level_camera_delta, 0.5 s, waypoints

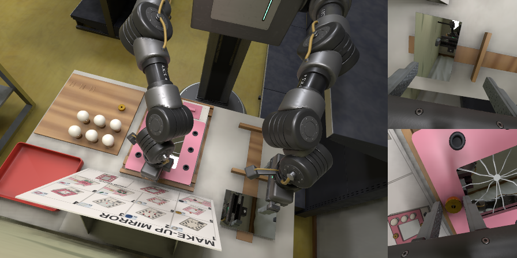R -41 724 233, 0 100 0, 36 0 93, 36. L 261 621 156, -1 100 0, 27 0 96, 110. Base. Camera 767, 9 88 47, 100 -10 0

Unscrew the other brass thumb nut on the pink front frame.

R500500501500624500500 L500500500
